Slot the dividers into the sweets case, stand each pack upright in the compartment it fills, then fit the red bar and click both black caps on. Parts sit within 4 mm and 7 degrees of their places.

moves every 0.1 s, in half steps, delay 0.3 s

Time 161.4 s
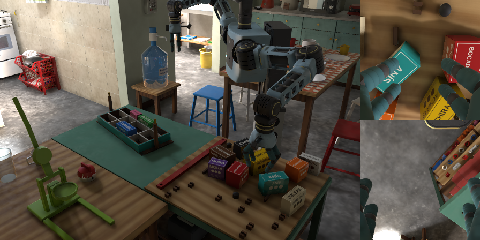C527 R492623715500600500500500400112t519434631i519566631m481566631r481434631e553562761 L567669481499600501421499561049t519533631i519467631m481467631r481533631e613596539

L554500436496518498500
L540500454496514498500
L522500475
hold
L501498498
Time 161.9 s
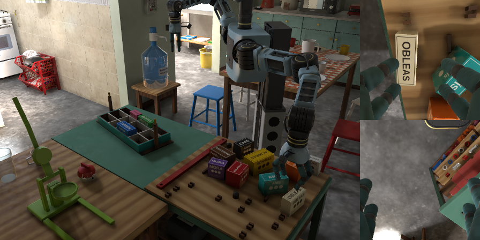C527 R492623715500600500500500400112t519434631i519566631m481566631r481434631e553562761 L585670463499600501433499574049t519533631i519467631m481467631r481533631e607601534

hold
hold
hold
hold
L498498504
L498498505
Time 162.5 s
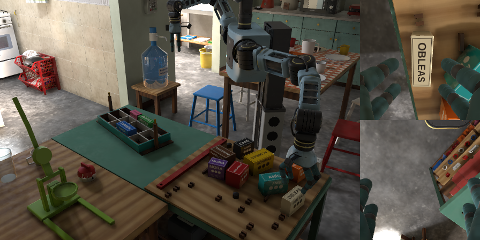C527 R492623715500600500500500400112t519434631i519566631m481566631r481434631e553562761 L586670460500600500435500576049t519533631i519467631m481467631r481533631e606601533

hold
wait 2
L501516503
L501534503
L500552504
L501556503
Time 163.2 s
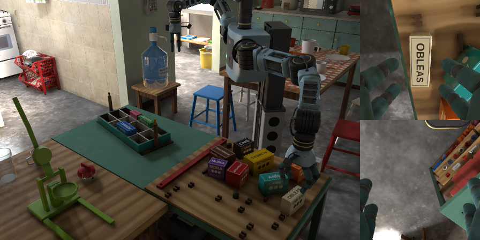C527 R492623715500600500500500400112t519434631i519566631m481566631r481434631e553562761 L586670460500600500435500576049t519533631i519467631m481467631r481533631e606601533

L501550503
L501538503
L501520503501500498500
L501508503
hold
